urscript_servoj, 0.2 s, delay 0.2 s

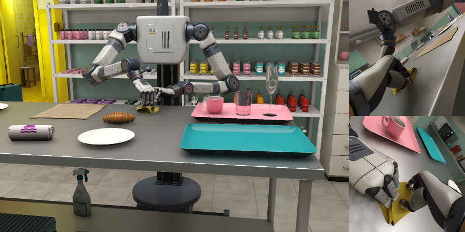R joints 44 22 -57 99 47 -68 4, 522 19 926, 0 0 -100, 56 83 0, 24, tips 15 19 124, 16 74 125, 7 43 74, -10 40 66, -21 39 59. L joints 0 31 -38 117 24 -15 -3, 455 6 920, 51 -48 -72, -48 53 -70, 0, tips 15 -39 124, 16 -56 125, 6 -44 74, -10 -40 66, -21 -39 60. Torso joints 770. Base. Camera 2134 417 1288, -96 -16 -24, -17 99 -1
servoj([0.7765, 0.3849, -0.9970, 1.7357, 0.8264, -1.1894, 0.0648]) # right
rq_move(191) # right
set_thumb([0.015, 0.019, 0.124]) # right
set_index([0.016, 0.074, 0.125]) # right
set_middle([0.007, 0.043, 0.074]) # right
set_ring([-0.010, 0.040, 0.066]) # right
set_little([-0.021, 0.039, 0.059]) # right
servoj([-0.0005, 0.5338, -0.6679, 2.0406, 0.4228, -0.2633, -0.0487]) # left
rq_move(255) # left
set_thumb([0.015, -0.039, 0.124]) # left
set_index([0.016, -0.056, 0.125]) # left
set_middle([0.006, -0.044, 0.074]) # left
set_ring([-0.010, -0.040, 0.066]) # left
set_little([-0.021, -0.039, 0.060]) # left
set_torso([0.770])
set_base([0.000, 0.000, 0.0000])

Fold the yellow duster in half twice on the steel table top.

servoj([0.7763, 0.3856, -0.9970, 1.7375, 0.8261, -1.1895, 0.0647]) # right
set_index([0.015, 0.074, 0.125]) # right
servoj([-0.0400, 0.5840, -0.5740, 2.1879, 0.4450, -0.4148, 0.0200]) # left
rq_move(250) # left
set_thumb([0.015, -0.034, 0.125]) # left
set_index([0.016, -0.056, 0.126]) # left
set_middle([0.006, -0.043, 0.074]) # left
set_ring([-0.010, -0.040, 0.067]) # left
set_base([0.000, 0.000, 0.0001])
